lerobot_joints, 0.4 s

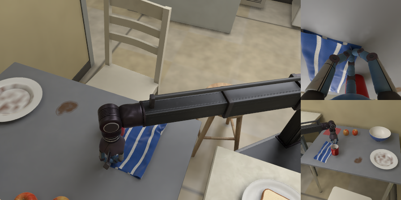R joints 11 250 250 0 -90 48, 972 -185 19, 0 -1 -100, 51 -86 1, 0, tips 0 -5 149, 11 6 147, -5 4 149. Torso joints 514. Camera 1090 312 897, -31 -60 -73, -91 41 5
{"j1.pos": 11.2, "j2.pos": 249.8, "j3.pos": 249.8, "j4.pos": -0.4, "j5.pos": -89.9, "j6.pos": 47.8, "grip.pos": 0, "thumb_x.pos": 0.0, "thumb_y.pos": -5.1, "thumb_z.pos": 149.0, "index_x.pos": 10.6, "index_y.pos": 6.1, "index_z.pos": 147.5, "middle_x.pos": -4.5, "middle_y.pos": 4.3, "middle_z.pos": 149.2, "t1.pos": 514.2}

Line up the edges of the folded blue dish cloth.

{"j1.pos": 11.2, "j2.pos": 249.9, "j3.pos": 249.9, "j4.pos": -0.3, "j5.pos": -89.9, "j6.pos": 47.8, "grip.pos": 16, "thumb_x.pos": 0.0, "thumb_y.pos": 17.7, "thumb_z.pos": 134.1, "index_x.pos": -13.2, "index_y.pos": -7.8, "index_z.pos": 130.6, "middle_x.pos": 22.3, "middle_y.pos": -12.7, "middle_z.pos": 127.4, "t1.pos": 514.1}
